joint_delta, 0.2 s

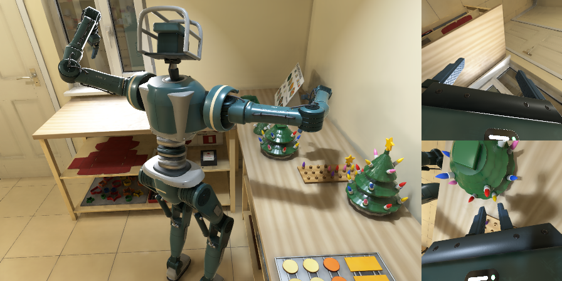R joints 95 81 -98 91 -72 84 -59, 416 -438 171, 1 31 -95, 92 -37 -11, 26. L joints 62 141 -24 102 88 -108 -32, 83 632 538, 5 64 -77, -2 77 64, 110. Torso joints 427. Base. Camera -808 -734 835, 71 49 -51, 54 -84 -5

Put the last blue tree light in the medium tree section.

R488511499470432522438500 B500500500
